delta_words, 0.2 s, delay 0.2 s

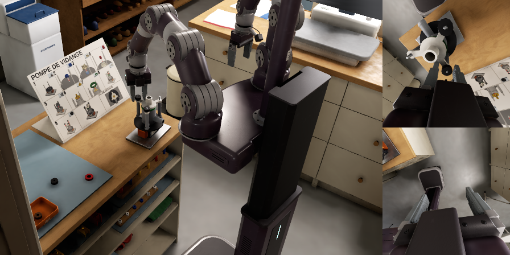R 246 850 1540, 0 100 0, 67 0 74, 94. L -154 989 1435, 0 100 0, -96 0 -28, 36. Base. Camera 1159, 4 62 78, 100 -6 0

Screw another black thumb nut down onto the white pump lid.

R right 0 tipaway 0 L right 0 tipaway 0 close 36 B500500500
